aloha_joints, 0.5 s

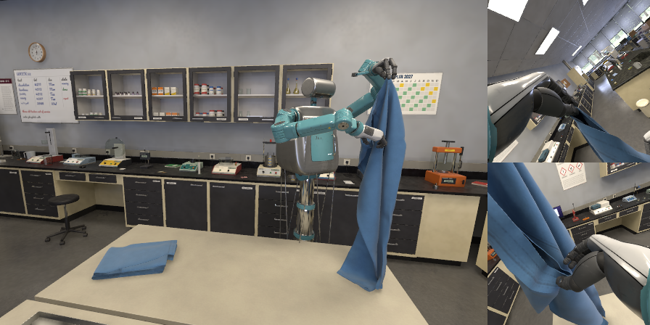R joints 69 45 -58 80 119 -61 20, 509 -132 689, -39 75 -54, 91 42 -7, 30, tips 15 24 124, 21 69 126, 4 69 125. L joints 122 14 -80 87 57 -62 62, 516 -73 976, 58 -28 -77, -69 34 -64, 0, tips 16 -40 126, 23 -50 126, 6 -52 126. Torso joints 698. Base. Camera 1112 -1147 778, -85 49 -18, 49 87 1
[2.126, 0.241, -1.394, 1.517, 0.998, -1.082, 1.077, 0.00, 0.016, -0.040, 0.126, 0.023, -0.050, 0.126, 0.006, -0.052, 0.126, 1.211, 0.790, -1.015, 1.405, 2.069, -1.061, 0.344, 0.31, 0.015, 0.024, 0.124, 0.021, 0.069, 0.126, 0.004, 0.069, 0.125, 0.698, 0.000, 0.000, 0.000]

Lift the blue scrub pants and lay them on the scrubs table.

[2.128, 0.241, -1.392, 1.518, 1.000, -1.083, 1.077, 0.00, 0.019, -0.074, 0.110, 0.018, -0.030, 0.116, 0.005, -0.041, 0.120, 1.206, 0.792, -1.016, 1.413, 2.066, -1.054, 0.347, 0.30, 0.015, 0.025, 0.125, 0.021, 0.068, 0.125, 0.004, 0.069, 0.125, 0.698, 0.000, 0.000, 0.000]
